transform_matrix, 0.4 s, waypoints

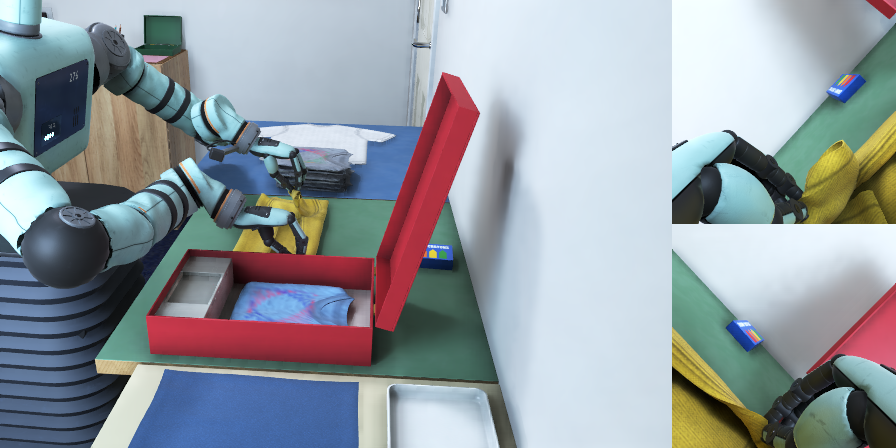R 536 -117 38, 42 0 -91, 91 0 42, 0, tips 14 35 103, 18 46 105, 4 45 104. L 505 121 67, 36 0 -93, -93 0 -36, 0, tips 14 -34 103, 18 -45 105, 4 -42 104. Base. Camera 663 -1020 512, -6 91 -41, 100 7 2
right matrix: -0.002 0.908 0.419 0.536 1.000 0.000 0.004 -0.117 0.003 0.419 -0.908 0.038; gripper: 0.000; thumb: 0.014 0.035 0.103; index: 0.018 0.046 0.105; middle: 0.004 0.045 0.104
left matrix: 0.002 -0.934 0.359 0.505 -1.000 -0.002 0.000 0.121 0.001 -0.359 -0.934 0.067; gripper: 0.000; thumb: 0.014 -0.034 0.103; index: 0.018 -0.045 0.105; middle: 0.004 -0.042 0.104
base: 0.000 0.000 0.000

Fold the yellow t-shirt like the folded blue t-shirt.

right matrix: -0.003 0.874 0.486 0.528 1.000 0.002 0.001 -0.119 0.000 0.486 -0.874 0.033; thumb: 0.016 0.059 0.090; index: 0.016 0.026 0.095; middle: 0.004 0.038 0.100
left matrix: 0.003 -0.916 0.401 0.484 -1.000 0.000 0.008 0.122 -0.007 -0.401 -0.916 0.051; thumb: 0.016 -0.060 0.089; index: 0.016 -0.025 0.095; middle: 0.004 -0.036 0.100
